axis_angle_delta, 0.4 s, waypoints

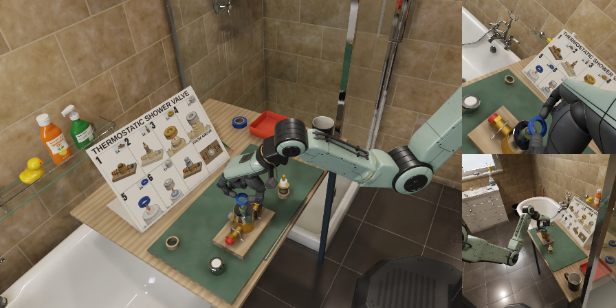R 642 286 963, 0 0 -100, 100 0 0, 17, tips 23 31 129, 23 80 130, 8 55 76, -13 52 68. Camera 342 872 1691, 36 -67 -65, -91 -41 -9

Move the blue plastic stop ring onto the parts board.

position: 2.2 -3.7 1.7; rotation: -0.52 0.84 0.16 0.2; gripper: 0.2; thumb: 0.1 0.5 -0.2; index: 0.1 -0.4 -0.1; middle: 0.0 -0.1 0.1; ring: 0.0 0.0 0.0
